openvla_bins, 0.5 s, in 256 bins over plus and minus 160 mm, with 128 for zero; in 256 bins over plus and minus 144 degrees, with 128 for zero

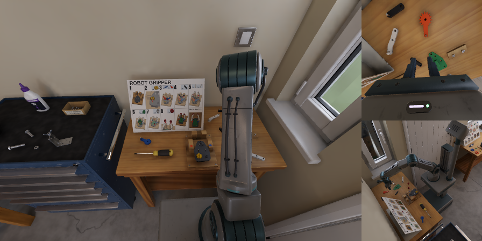R 297 -33 822, -1 69 73, 92 29 -27, 28. Base. Camera 683, 0 -68 -73

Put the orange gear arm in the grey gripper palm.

161 127 180 128 129 129 65 128 128 128
